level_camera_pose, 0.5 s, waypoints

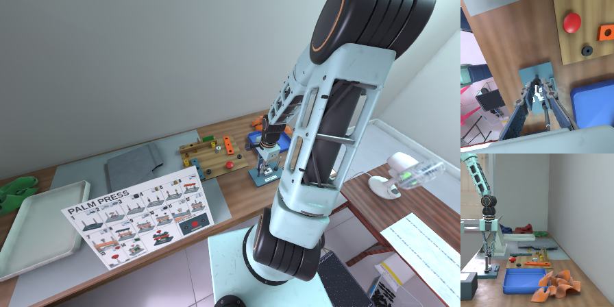R 153 635 425, 0 100 0, -39 0 92, 20. Base. Camera 736, 0 78 63, 100 0 0
R538659356500600500461500592020 B500500500

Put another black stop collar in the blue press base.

R538662356500600500461500592000
